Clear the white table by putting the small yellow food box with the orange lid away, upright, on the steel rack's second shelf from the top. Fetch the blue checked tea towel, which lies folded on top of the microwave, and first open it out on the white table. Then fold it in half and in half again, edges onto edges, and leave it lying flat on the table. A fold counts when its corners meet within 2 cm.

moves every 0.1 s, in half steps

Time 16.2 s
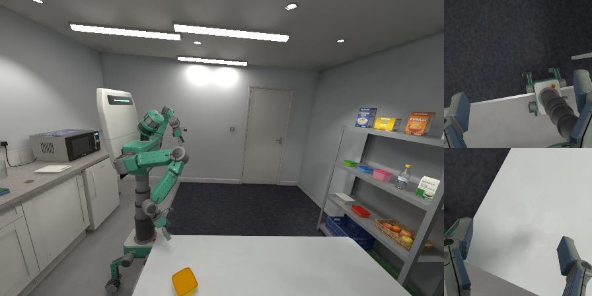C514 R430698459544588516533500406100e437586496 L414596613537593502506500400116e356529687

R502494497500504500500
R505490494500508500500
R510484487500518500500
R513480480500526503503
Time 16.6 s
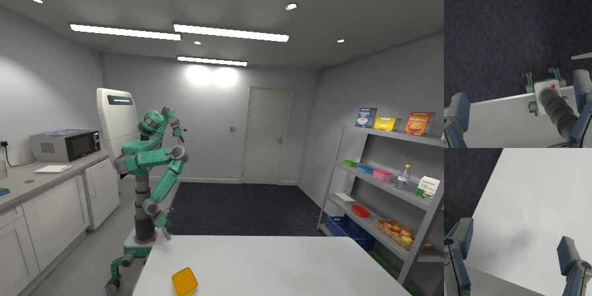C514 R432696457545589512525500403100e436584496 L414596613537593502506500400116e356529687

R519476474502532504500
R523474469502536504504
R524472468500538503500e488464506
R522472467500540503504
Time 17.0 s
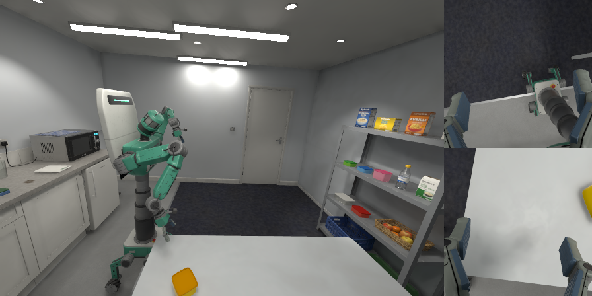C514 R437691451544590501499502400106e434576496 L414596613537593502506500400116e356529687

R524472468500540503500
R521472468502538504500
R521472468501538506500
R521472468501540506503
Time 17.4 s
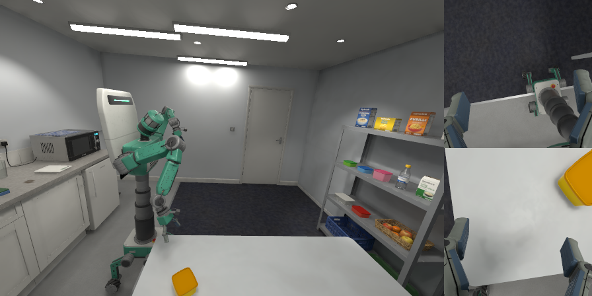C514 R442686444540591491471503404109e430567495 L414596613537593502506500400116e356529687

R523472469500540503500
R523472469500538503500e481464489
R523472469500538503500e479464482
R521472468502538504503e474460468
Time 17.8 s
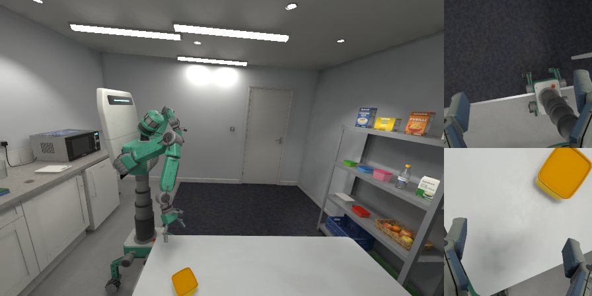C514 R447681437534592481446502416112e426560492 L414596613537593502506500400116e356529687

R521472468502538504500e468458452
R521472468501538506500e461456431
R521472468499540504500e449454405
R521472468500540503503e438462385
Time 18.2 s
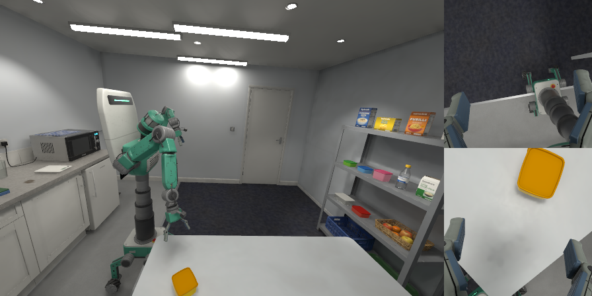C514 R452676431524593473425501434115e418550479 L414596613537593502506500400116e356529687

R519476471502536504500
R516476475500530503500
R509482484500520503500
R506488492500512500500
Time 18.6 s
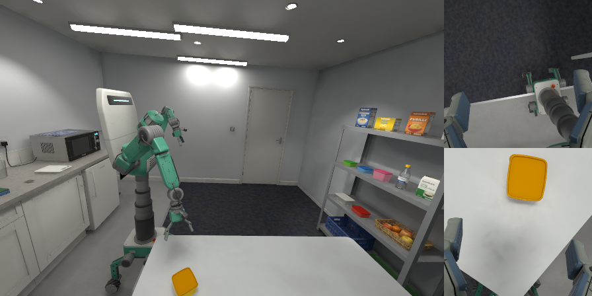C514 R455673426517594470414500449115e408547461 L414595613537593502506500400116e356529687

R501492498500506500500
hold
hold
hold
hold
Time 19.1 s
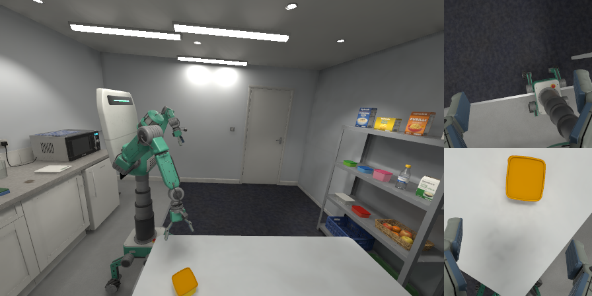C514 R455672426517594470413500451115e407547460 L414596613537593502506500400116e356529687

R498502503
R497510510502496504500e501512481
R497524518505492506500e499522464
R495536524507490508500e498532452
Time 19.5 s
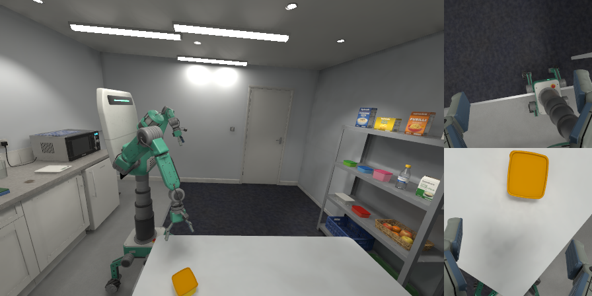C514 R455675427515595472414499449115e408549457 L414595613537593502506500400116e356529687

R493548530507486510500e500546443
R498554533507484510500e497554433
R501554533508482509500e492564427
R506550529506482505500e484570421
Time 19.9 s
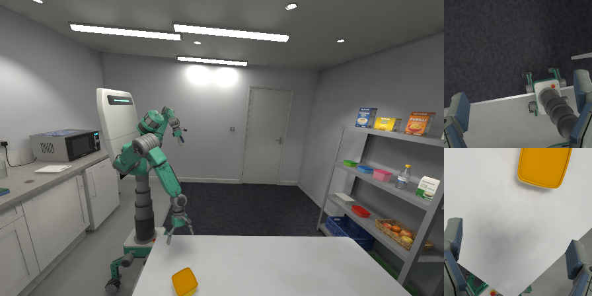C514 R455686433511597478420496440115e407559444 L414596613537593502506500400116e356529687

R510546520506482499500e475578417
R515538506504486495500e468580419
R519528491499492492500e459586420
R521516475496496489500e450582426
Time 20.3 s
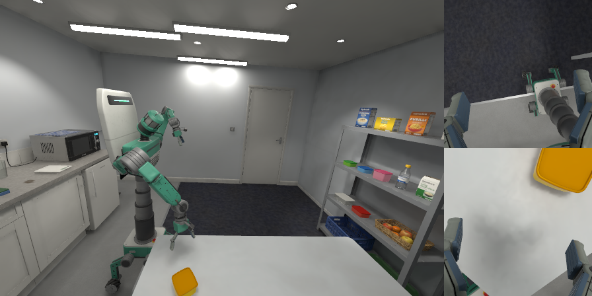C514 R458695435514597481427498432115e401575428 L414595613537593502506500400116e356529687

R519506457491500486500e443578433
R517498443489504484500e441574442
R511492431486510485500e440566450
R505488426485512487500e443558460
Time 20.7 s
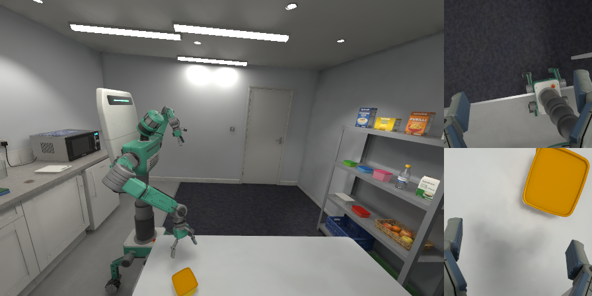C514 R462696423523594474425500434115e388590415 L414595613537593502506500400116e356529687

R499484427485512487500e448546469
R495482436487512490500e455536477
R492484450489510492500e471526486
R492488467492508494500e483514493
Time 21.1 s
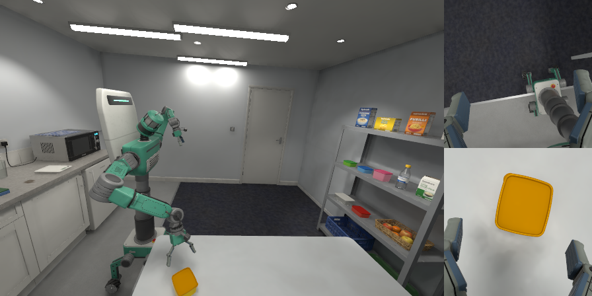C514 R462693410527589464420500441115e378599410 L414595613537593502506500400116e356530687

R496492485e492504497
Re500502500
hold
hold
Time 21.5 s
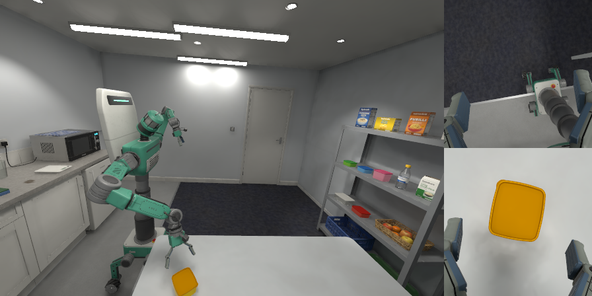C514 R461693407527588462418500442115e377600409 L414596613537593502506500400116e356530687

hold
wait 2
R496496505
hold
hold
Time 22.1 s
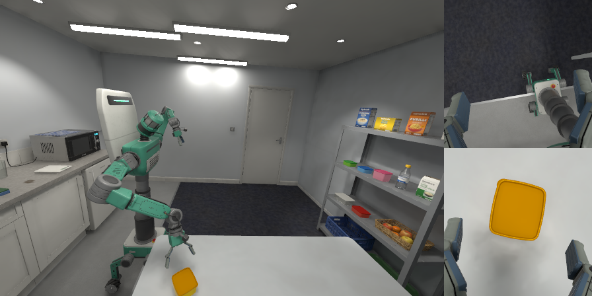C514 R461693408527588462419500442115e377599409 L414595613537593502506500400116e356530687

hold
R502508494
R508526486
R515550476
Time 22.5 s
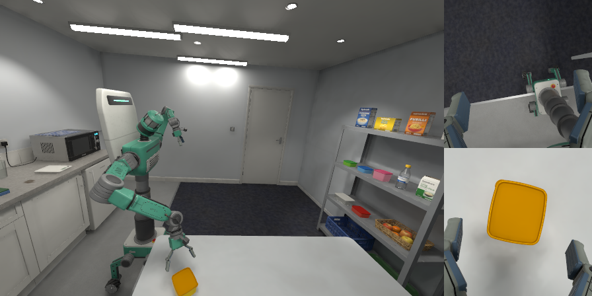C514 R463697406527588462419500442115e379599410 L414595613537593502506500400116e356530687

R521564471
R521566471
R519560474
R514548478
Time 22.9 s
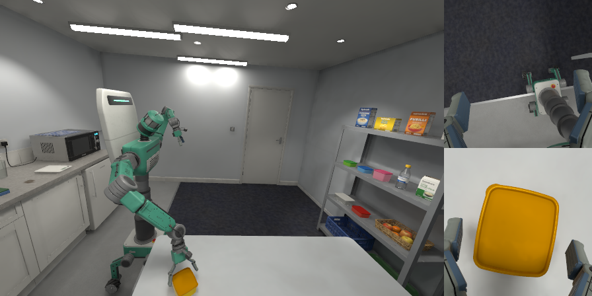C514 R467711399527588462418500442115e391602415 L414596613537593502506500400116e356530687

R510536483498500499496
R506524489
R504516495
R500506497
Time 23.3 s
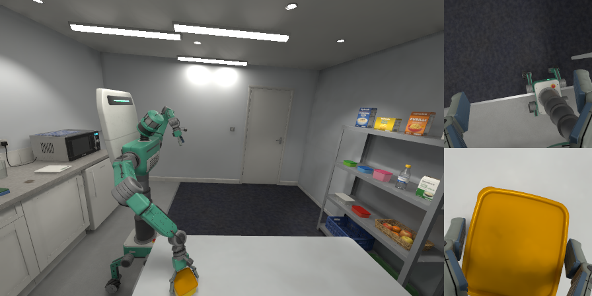C514 R469717397527588461418500442111e397605418 L414596613537593502506500400116e356530687

hold
hold
R499494502500500500492
R499496502
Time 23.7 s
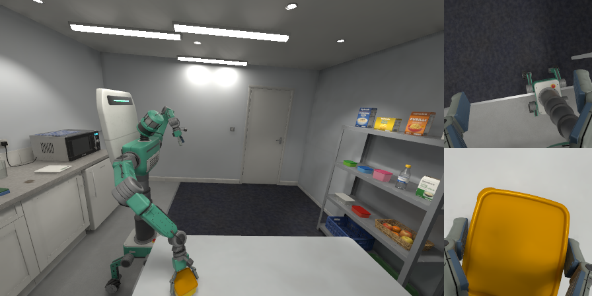C514 R469717397527588461418500442108e397606419 L414595613537593502506500400116e356530687

hold
hold
R498496503500500500490
R497496500500500500490
R497496500500500500490
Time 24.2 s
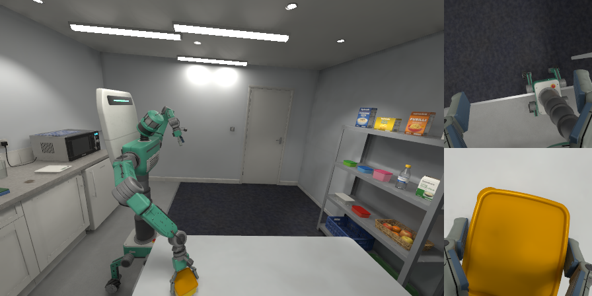C514 R469717397527588462418500442108e397606419 L414595613537593502506500400116e356530687

hold
hold
hold
R498496503
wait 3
R495484504
R491472508
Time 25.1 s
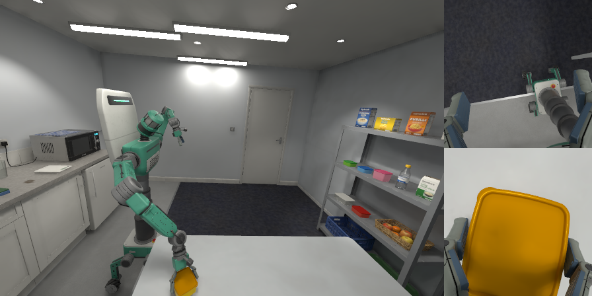C514 R469715397527588462418500442108e396605418 L414596613537593502506500400116e356530687

R485456514500498500500e469484482
R480448520500494500500e458484476
R475450531500486500500
R470460545500478500500
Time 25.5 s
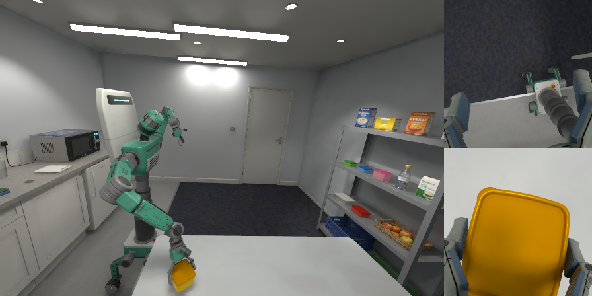C514 R465707402530588464423500437108e388602414 L414595613537593502506500400116e356529687

R465474554500470500500
R462482561500464500500
R461486566500462500500
R461488566500462500500
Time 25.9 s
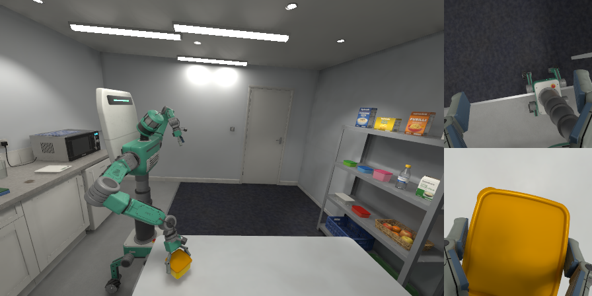C514 R457704414538588472441500419108e375602409 L414596613537593502506500400116e356529687

R461488566500460500500
R460488565500460500500
R460488565501460498500
R460488567503460500500
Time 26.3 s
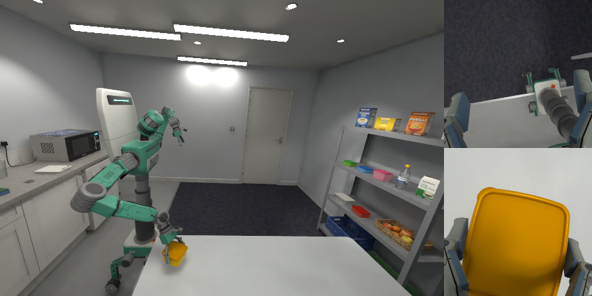C514 R449702428545588484466500406108e362608405 L414595613537593502506500400116e356529687

R460488567502460501500
R461488566500460500500
R460488565500460500500
R460488565500460500500
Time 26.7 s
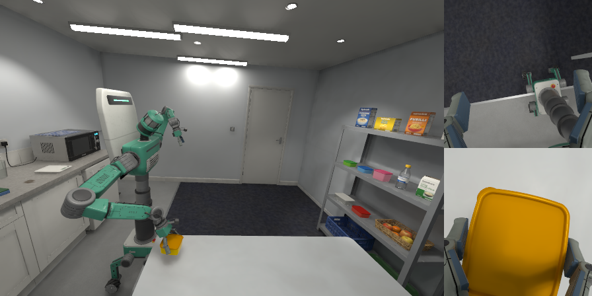C514 R441700441547588497494500400108e350616405 L414596613537593502506500400116e356529687

R460488565500460500500
R461488566500460500500
R464488563502462501500
R466490557502466501500
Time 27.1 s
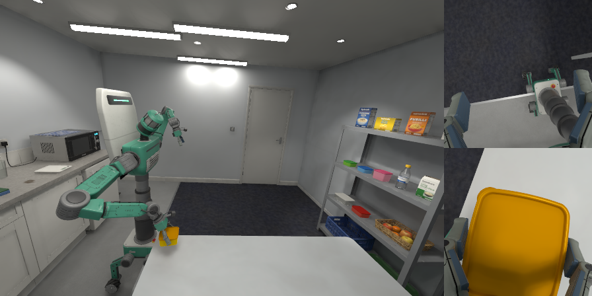C514 R434698454546588510522500402108e344618405 L414595613537593502506500400116e356529687

R472492544501474498500
R479494532500480500500
R489494519
hold
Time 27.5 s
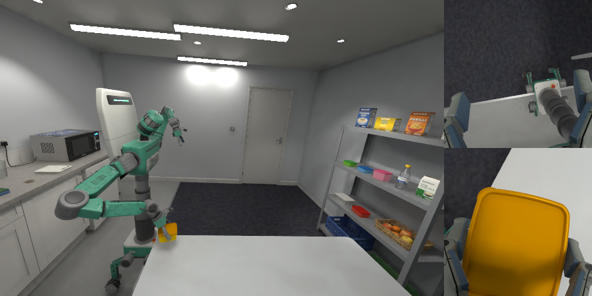C514 R431698459544588515533500406108e343618405 L414595613537593502506500400116e356529687

hold
hold
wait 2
B501500500
B505501500
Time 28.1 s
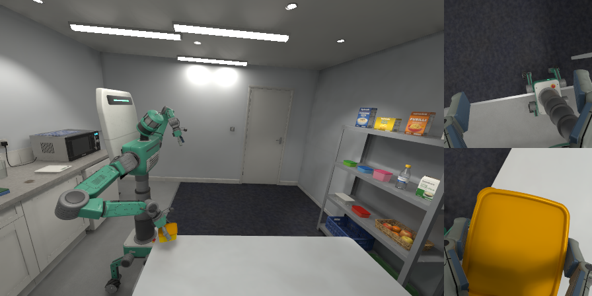C514 R431698459544588515533500405108e343618405 L414595613537593502506500400116e356529687

B510503500
B516505500
B521507500
B526508500
